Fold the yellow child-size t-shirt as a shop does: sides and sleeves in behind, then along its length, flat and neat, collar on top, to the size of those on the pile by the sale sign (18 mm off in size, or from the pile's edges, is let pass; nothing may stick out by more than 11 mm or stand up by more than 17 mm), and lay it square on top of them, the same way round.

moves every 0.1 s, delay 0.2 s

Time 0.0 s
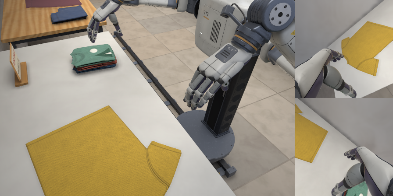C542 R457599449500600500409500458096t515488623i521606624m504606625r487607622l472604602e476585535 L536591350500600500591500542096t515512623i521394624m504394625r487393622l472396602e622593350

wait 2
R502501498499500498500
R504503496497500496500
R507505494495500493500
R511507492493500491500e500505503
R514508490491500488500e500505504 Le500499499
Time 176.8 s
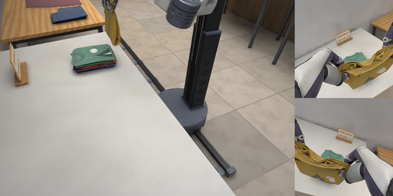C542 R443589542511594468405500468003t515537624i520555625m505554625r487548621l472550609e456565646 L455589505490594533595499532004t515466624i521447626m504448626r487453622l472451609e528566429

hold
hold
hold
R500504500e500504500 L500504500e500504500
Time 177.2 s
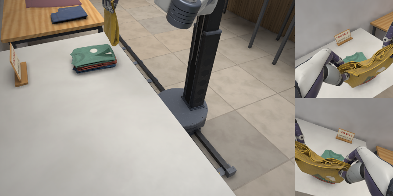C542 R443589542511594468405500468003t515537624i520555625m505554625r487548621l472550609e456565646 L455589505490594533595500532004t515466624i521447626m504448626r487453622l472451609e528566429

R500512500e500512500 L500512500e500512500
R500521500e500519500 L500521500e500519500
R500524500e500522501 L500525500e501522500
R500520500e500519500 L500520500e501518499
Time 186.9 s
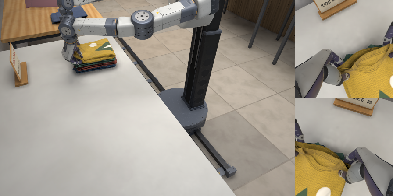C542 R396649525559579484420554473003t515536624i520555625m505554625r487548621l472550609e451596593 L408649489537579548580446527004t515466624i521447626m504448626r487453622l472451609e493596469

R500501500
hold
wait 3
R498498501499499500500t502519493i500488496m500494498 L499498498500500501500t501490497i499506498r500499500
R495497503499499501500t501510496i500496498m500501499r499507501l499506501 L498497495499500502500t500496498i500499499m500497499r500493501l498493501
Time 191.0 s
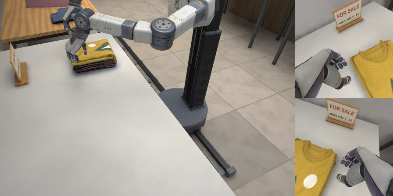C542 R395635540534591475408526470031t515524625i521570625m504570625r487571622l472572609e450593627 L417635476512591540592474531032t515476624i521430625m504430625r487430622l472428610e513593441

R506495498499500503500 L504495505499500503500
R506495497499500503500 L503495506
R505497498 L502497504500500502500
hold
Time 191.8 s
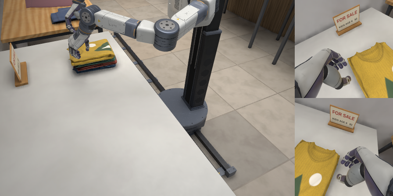C542 R398632539530592474407521469031t515524625i521570625m504570625r487571622l472572609e451592630 L418632479507592539593479531032t515476624i521430625m504430625r487429622l472427610e515593439

R498516502499501505500r500512500 L499516498498498505500r500488500e506505496
R498517501498500506500i500505500l501504500 L499517498498498505500t500506500
R498517500498500506500l500503500 L499517498498498505500
R499517501498501506500 L499517499498498506500i500499500
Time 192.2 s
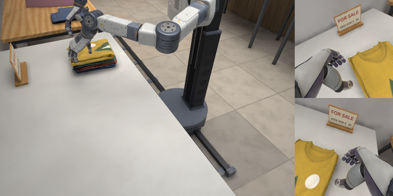C542 R397638539523593472406514469062t515508625i521585625m504585625r487585622l473586610e452595633 L418638478501593536593486533061t515491624i521415625m504415625r488415622l472412610e518595437

R499516500498501506500 L499516499498498507500
R500516500498501506500l500501499 L500516499498498506500
R500515500498501506500l499502499 L501515500498498505500
R500515500498500505500 L501515501498498504500
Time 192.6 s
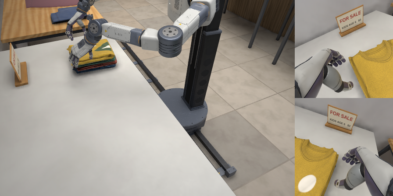C542 R397645539515594469405505470063t515508625i521585626m504585625r487585622l473588609e453599635 L417645477491594533593496536063t515492624i521415625m504415625r488414622l472412610e520599436

R500514499l499503499 L500514502499498503500
R501514498 L499514502
R501512497 L499512502
R501510497500499500500 L499510503
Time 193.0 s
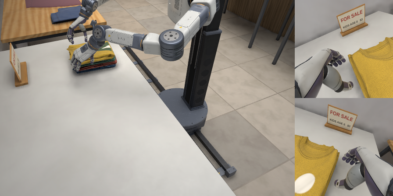C542 R397651539510594467405500470063t515508625i521585626m504585625r487585622l473587610e454603636 L417651478487594531592500539063t515492624i521415625m504415625r488414622l472412610e522603436

R501506497 L499506503
R501502497 L499502503
R501500497 L499501503
R501500497 L499500504
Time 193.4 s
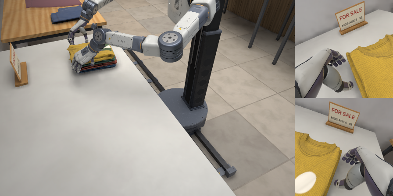C542 R397654538511594467405500469063t515508625i521585626m504585625r487585622l473587610e454604635 L416654479487594532592500539063t515492624i521415625m504415625r488414622l472412610e521604437

R501500497 L499500504
L499500503
R500500498 L499500503500501500500
R501500497500501500500 L499500503
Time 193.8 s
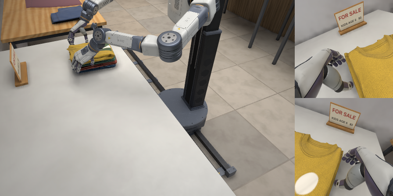C542 R397654537511594467405500469063t515508625i521585626m504585625r487585622l473587610e454604634 L416654481487594532592500539063t515492624i521415625m504415625r488414622l472412610e520605438

Re499496499 L498500504
R501500498 L498500503
R500500498 L499500504500501500500
R501501498
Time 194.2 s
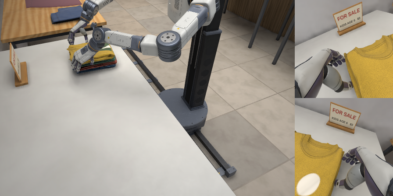C542 R398654536510594467405500470063t515508625i521585626m504585625r487585622l473587610e454604634 L415654482487594532593500538063t515492624i521415625m504415625r488414622l472412610e519605438

L500500502
hold
hold
hold
R499500501 L500500498
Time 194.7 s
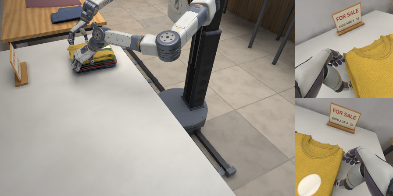C542 R398654535510594467405500470063t515508625i521585626m504585625r487585622l473587610e454604633 L415654483487594532593500537063t515492624i521415625m504415625r488414622l472412610e519605439

R499500503 L501500495
R499500504 L502500494
R499500504500499500500 L502500495
R499499503 L502499495
R498498503 L501498496500499500500
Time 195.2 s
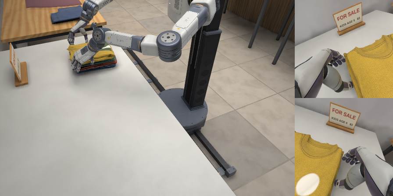C542 R397654536511594467405500469063t515508625i521585626m504585625r487585622l473587610e454603634 L416654481487594532593500537063t515492624i521415625m504415625r488414622l472412610e520605438

R499497502 L501497497
R499496502 L501496497500499500500e500494498
R500495502 L501495498500499500500
R500495501 L500495499500499500500
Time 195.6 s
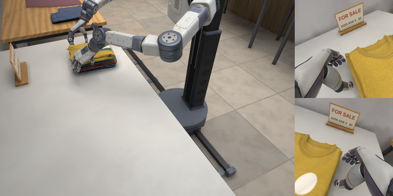C542 R397653538511594467405500469063t515508625i521585626m504585625r487585622l473587610e454603635 L416653479487594532592500538063t515492624i521415625m504415625r488414622l472412610e521604437

R500497501 L500497500500499500500
hold
hold
hold
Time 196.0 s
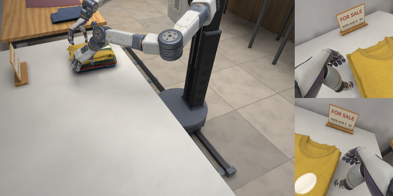C542 R397652538511594467405500469063t515508625i521585626m504585625r487585622l473587610e454602635 L416651479486594532592500539063t515492624i521415625m504415625r488414622l472412610e521603437

R501488502 L502489499
R502477504 L505477498
R504473505500500501500 L507473498499501501500
R507479506500499502500 L509479500498502501500
R510486505500496505500 L510486503497504504500
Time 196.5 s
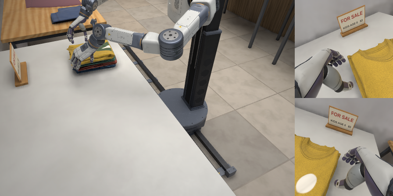C542 R397646539510594467405500469063t515508625i521585626m504585625r487585622l473587610e454599637 L418645479486594531592500539063t515492624i521415625m504415625r488414622l472412610e522600435

R512492504501494508500 L511492505495506506500
R515495503501493510500 L513495507493508507500
R518496503501493511500 L516496509493509508500
R521496503501493511500 L518497511493509508500
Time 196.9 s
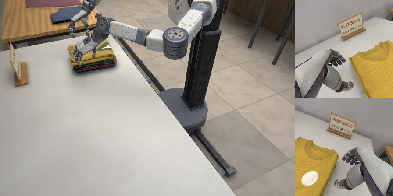C542 R402640541504595468407492464063t515508625i521585626m504585625r487585622l473587610e456598643 L422640480482595527594509533063t515492624i521415625m504415625r488414622l472412610e527599432

R523497502500493511500e507500516 L520497513492509508500e515500492
R525498501500492512500 L521497515492509509500e514500493
R527498500501492512500 L522498516492509509500
R530498499501493511500 L523499518492509508500
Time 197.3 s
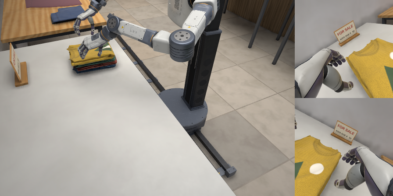C542 R410639542491595469414477454063t515508625i521585626m504585625r487585622l473587610e459599650 L429639484473595519595523518063t515492624i521415625m504415625r488414622l472412610e533599429

R531499498501493511500 L523499521493508508500
R532500496501493510500 L523499522493508508500
R531500495500493509500 L522500522493508507500
R530500495500494509500 L521501522494507506500
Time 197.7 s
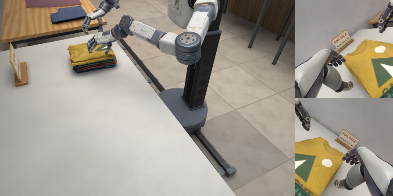C542 R421638542480593469423465446063t515508625i521585626m504585625r487585622l473587610e462601653 L437638491464593512593535505063t515492624i521415625m504415625r488414622l472412610e537601427

R528500495501495508500 L519501521495506506500e503505500
R525500495501496507500 L517501519496505505500
R520501495500497505500 L513500515497504504500
R512501497500498502500e500501499 L508500510498503502500
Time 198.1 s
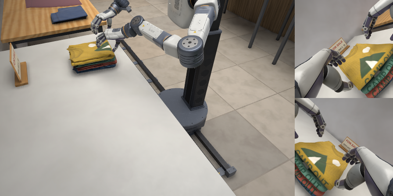C542 R434637539469589467435455439063t515508625i521585626m504585625r487585622l473587610e464606654 L447638501455589508589545491063t515492624i521415625m504415625r488414622l472412610e540605427

hold
hold
hold
hold
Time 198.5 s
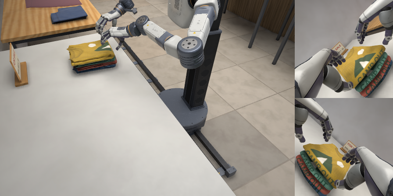C542 R438637538467588467438453438063t515508625i521585626m504585625r487585622l473587610e464606654 L450637504453588507587547487063t515492624i521415625m504415625r488414622l472412610e540606427

R500500500 Lt516494501i500490499m500495501r500499500
Lt543469494i502472494m500481501r499489500l499497499
Lt554445478i504455482m500457495r498469495l495486494
Lt537428460i505457477m500448485r496452483l492478488
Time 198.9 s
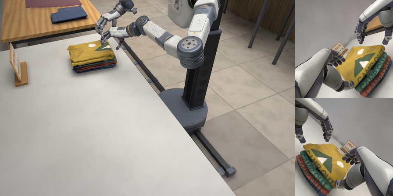C542 R438637538467588467438453437063t515508625i521585626m504585625r487585622l473587610e464606654 L450637504453588507587547487064t524489625i521409625m504412626r488414622l472412610e540606427

Lt502432455i503475483m501459481r496459481l490473482
Lt485455469i502490491m501480487l492478481
Lt488480485i501496496m500490491r499490491
Lt492494497i501495494m500492492r499493493
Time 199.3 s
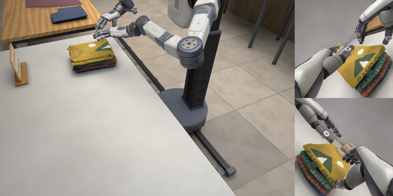C542 R438638538467588467437453437063t515508625i521585626m504585625r487585622l473587610e464606654 L450637504453588507587547487035t570409582i526362603m504356611r483364606l463386595e540606427

Rt500501500i500501500l500501500 Lt494497500m500494494
Rt516508501i501510499m500505501r500501500 Lt495498500i500500499
Rt543531493i503530492m500519501r500511500l499503499 Li500501500
Rt554555477i504543483m500543495r498531495l495513495 Li500501500
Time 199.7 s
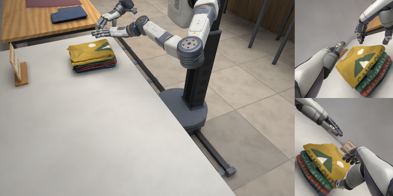C542 R438638538467588467437453437063t518509625i521588625m504586625r487586622l473588610e464606654 L450637504453588507587547487029t557396574i527359601m504346602r482355597l460378585e540606427

Rt537571460i504541478m500552485r496549483l491525486 Li500496495
Rt500569455m500541482r496541481l489531478
Rt485545469
Rt484520486i501508492m500510491r499510491l496511489
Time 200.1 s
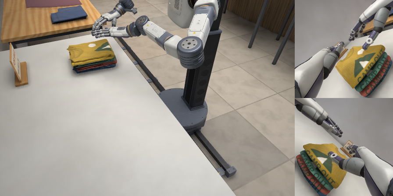C542 R438638538467588467437453437041t574582588i525636605m504641614r484633608l465610599e464606654 L450637504453588507587547487028t556396574i526360602m504346602r482355597l460378585e540606427

Rt491506498m500507492r499507493
R500501500t496502500l499504495 L500501500
R503504501 L503504501
R506507502500499500500l499504495 L506507502
